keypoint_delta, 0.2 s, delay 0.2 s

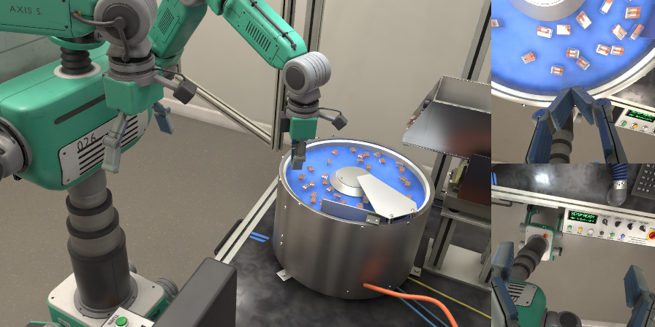R -151 414 648, 0 100 0, -48 0 -88, 116. L 134 596 896, 0 100 0, 7 0 -100, 0. Base. Camera 651, 2 56 83, 100 -4 0

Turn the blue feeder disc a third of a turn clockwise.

R500500500 L499510500 B500500500
